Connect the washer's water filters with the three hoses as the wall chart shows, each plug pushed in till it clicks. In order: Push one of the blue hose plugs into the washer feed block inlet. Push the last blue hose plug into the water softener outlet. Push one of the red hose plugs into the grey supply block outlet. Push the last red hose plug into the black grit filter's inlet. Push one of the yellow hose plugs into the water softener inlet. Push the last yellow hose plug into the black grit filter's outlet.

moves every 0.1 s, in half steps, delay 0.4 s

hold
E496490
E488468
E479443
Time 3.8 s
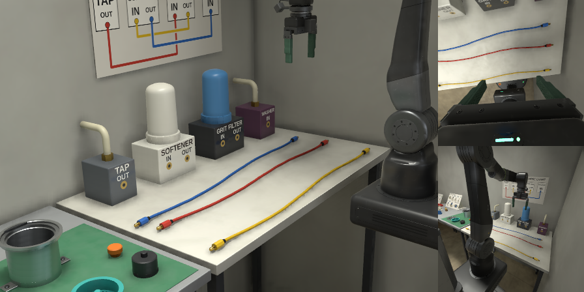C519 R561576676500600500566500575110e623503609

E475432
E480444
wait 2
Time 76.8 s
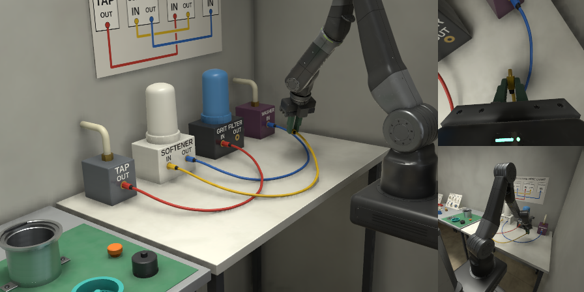C519 R556644708485594531590500544016e592516641

R447526521498478501500
R473516517500490500500
R491506508
hold
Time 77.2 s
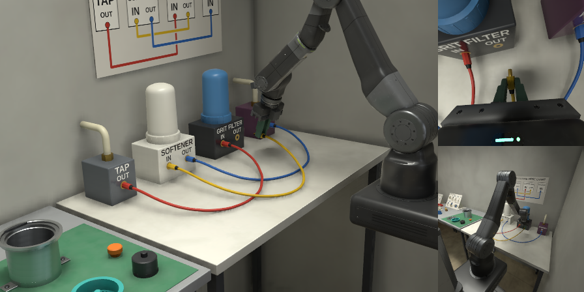C519 R529648709476594524569500572016e579523645

hold
hold
hold
hold
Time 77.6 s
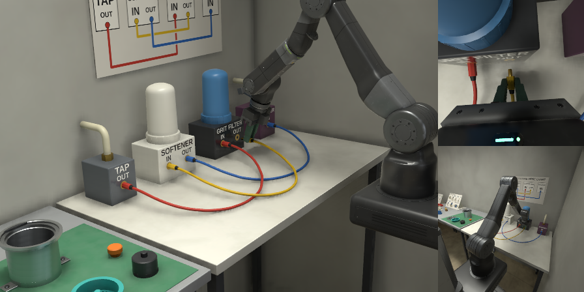C519 R521652713473594521561500579016e574529649

R504498500
hold
hold
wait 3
R491496505
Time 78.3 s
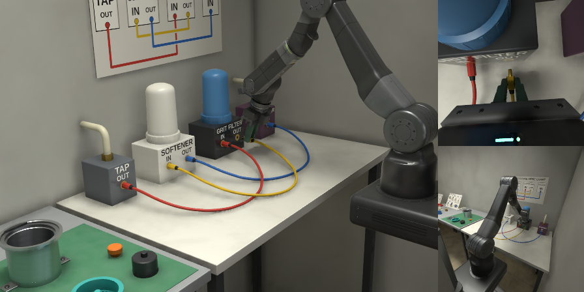C519 R521652713473594521561500579016e574529649

R481492512
R480494513
R485496509
R493502507
R496506505
R491502505
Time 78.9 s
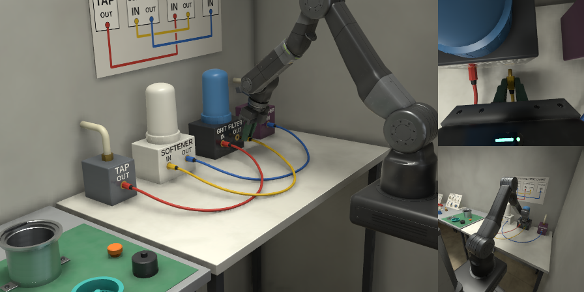C519 R519651714473594521561500579016e573529650

R485496507
R478498514
R476500517501498502500
R481500514
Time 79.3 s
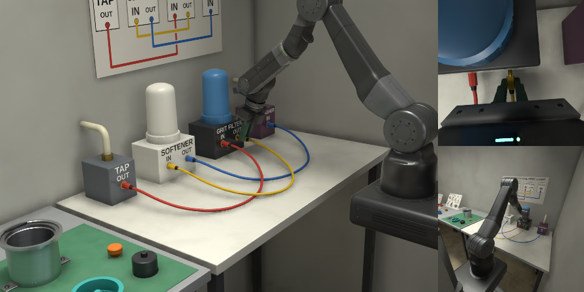C519 R517652716473594521561500579016e572531651

R486500508
R499500498
R506500491
R507500489
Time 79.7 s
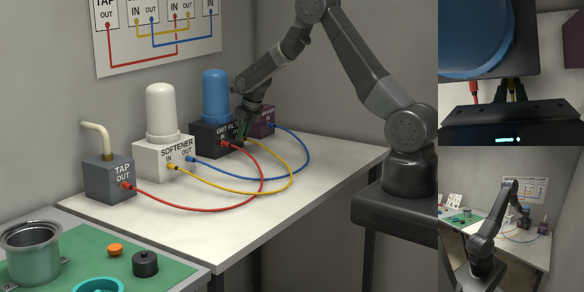C519 R514652718474595520561500579016e570533652

hold
hold
R505500490499498498524
hold
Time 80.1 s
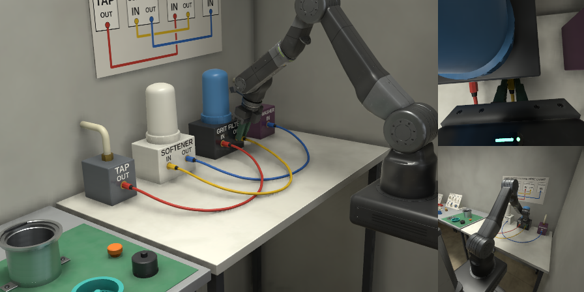C519 R514652718472594521561500579016e570533652

hold
hold
hold
hold
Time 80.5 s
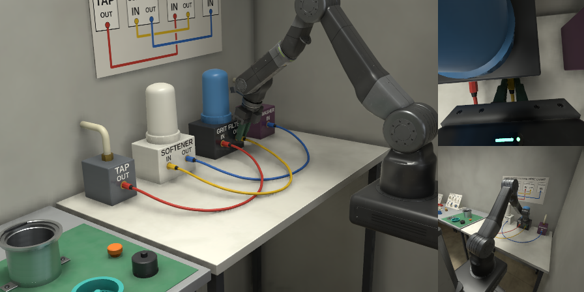C519 R514652718472594522561499579016e571532652

hold
hold
hold
hold
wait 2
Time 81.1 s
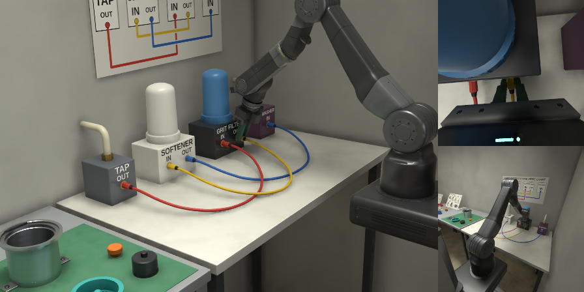C519 R515652717473594522561499579029e571532651

hold
R509482495
R518464487
R535438474
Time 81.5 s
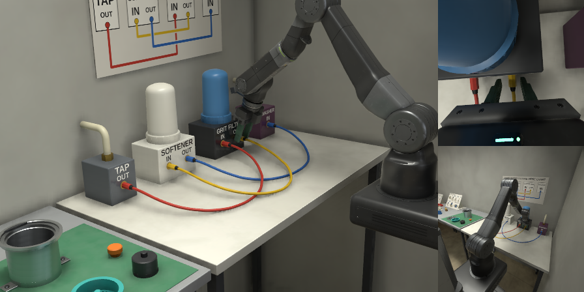C519 R515652717473594521560500580040e571532651

R549422461
R567422449
R578434443
R576446444
R567456452
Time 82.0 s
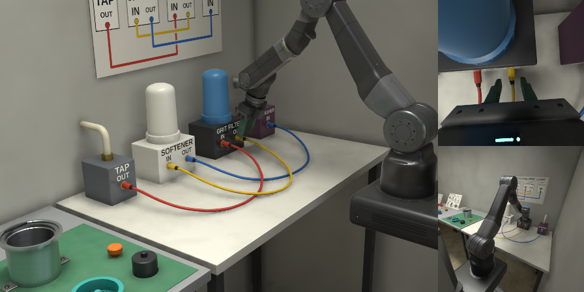C519 R518645714473594521560500580040e576527648

R548470463
R531482474
R515492486
hold
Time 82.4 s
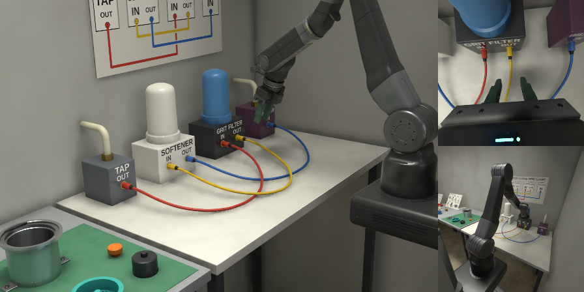C519 R533631703472594521561500580040e591514635

hold
hold
hold
hold
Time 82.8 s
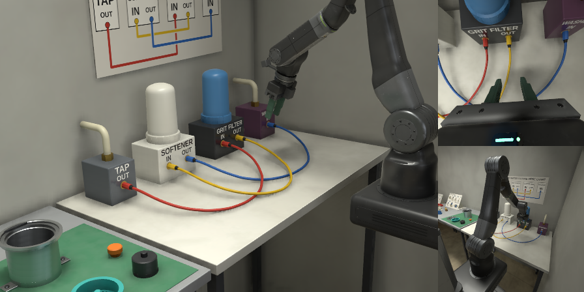C519 R541626698473594521560500580040e599510630

hold
hold
hold
hold
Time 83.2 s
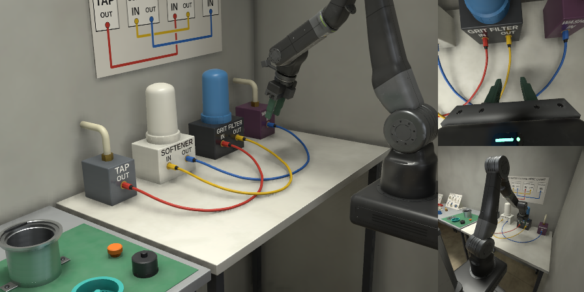C519 R541626698473594521560500580040e598510630

hold
hold
hold
hold
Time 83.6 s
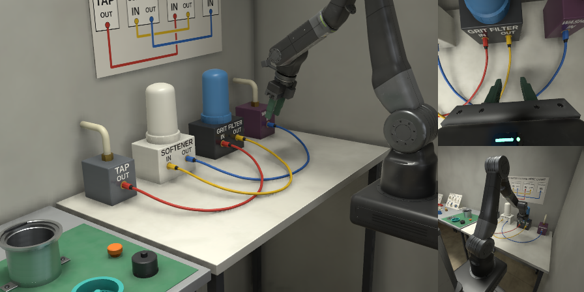C519 R541626698473594521560500580040e598510630

hold
hold
hold
hold
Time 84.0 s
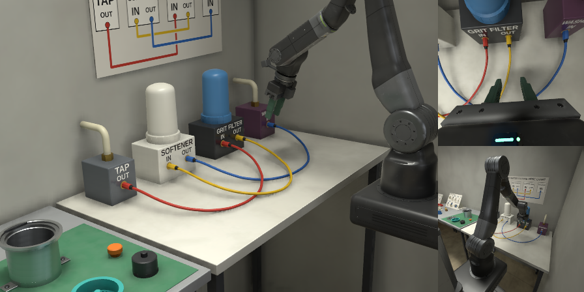C519 R541626698473594521560500580040e598510630

done
